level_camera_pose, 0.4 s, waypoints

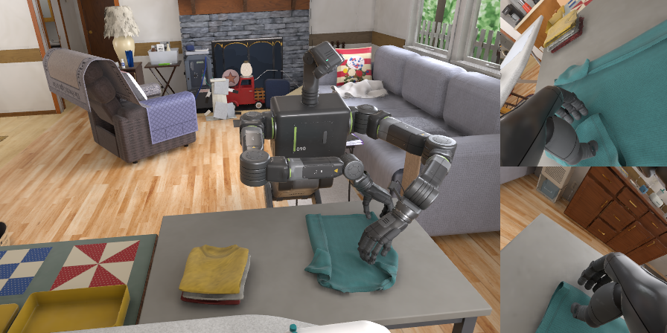R 400 724 1116, -1 100 0, 100 1 -1, 30, tips 15 24 125, 21 69 125, 4 69 125, -12 70 122, -28 72 109. L 336 722 909, -3 100 0, 97 3 24, 44, tips 15 -18 124, 21 -76 125, 4 -76 125, -13 -77 121, -27 -79 110. Base. Camera 1547, -2 42 91, 100 4 0
R600681529499600500600501499030t500500500i500500500m500500500r500500500l500500500 L584680477497600500597503524044t500500500i500500500m500500500r500500500l500500500 B500500500

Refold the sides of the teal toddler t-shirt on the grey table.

R600683529498600500600502499029m500499500 L584682477498600499597503523044i500499500
